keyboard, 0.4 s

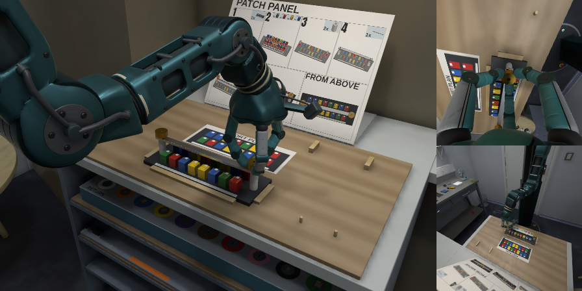R 65 389 600, 0 100 0, -81 0 -58, 20, tips 0 -19 151, 16 9 151, -15 9 151. Base. Camera 464, 0 51 86, 100 0 0

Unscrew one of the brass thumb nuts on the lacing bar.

> a1 r3 e18 z3 thumb 0 -18 8 index 23 14 13 middle -23 14 14
